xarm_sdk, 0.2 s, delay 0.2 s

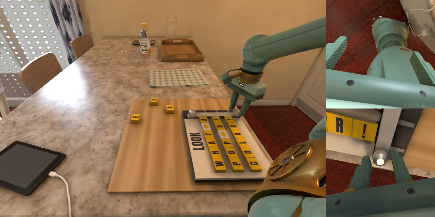R 294 -584 61, 1 1 -100, 95 -30 1, 35. L 320 189 315, 0 0 -100, 0 -100 0, 110. Base. Head -45 36. Camera 154 -62 405, 57 -57 -59, -71 -71 0
right.set_servo_cartesian([293.5, -584.3, 60.6, 179.5, -0.6, 72.4])
right.set_gripper_position(267)
left.set_servo_cartesian([320.2, 188.7, 314.8, -179.9, 0.1, 0.0])
left.set_gripper_position(850)
base.move(0.0, 0.0, 0.0)
head.move(-45.0, 36.0)

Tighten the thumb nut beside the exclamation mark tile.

right.set_servo_cartesian([293.6, -584.0, 60.9, 179.4, -0.1, 120.3])
left.set_servo_cartesian([320.2, 188.8, 314.8, -179.9, 0.1, 0.0])
